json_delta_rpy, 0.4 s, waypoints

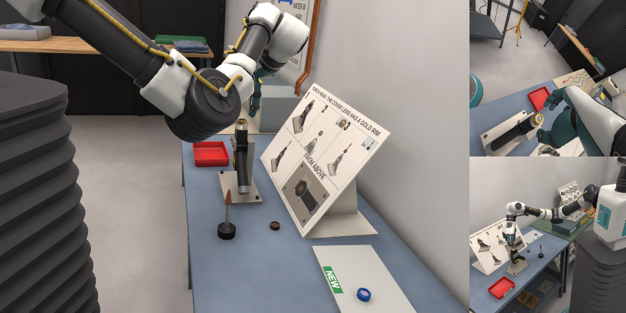R 476 -358 236, 2 2 -100, 47 88 3, 46, tips 14 16 124, 24 78 125, 6 78 125, -10 40 66, -21 39 59. Base. Camera -329 -638 507, 84 31 -43, 37 -93 6

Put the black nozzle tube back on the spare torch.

{"arm": {"position": {"x": -0.6, "y": 0.4, "z": 4.5}, "thumb": {"thumb_x": 0.1, "thumb_y": 0.1, "thumb_z": 0.0}, "index": {"index_x": 0.0, "index_y": 0.8, "index_z": 0.0}, "middle": {"middle_x": 0.1, "middle_y": 0.7, "middle_z": -0.1}, "ring": {"ring_x": 0.0, "ring_y": 0.1, "ring_z": -0.7}, "little": {"little_x": -0.1, "little_y": 0.3, "little_z": -0.4}}}
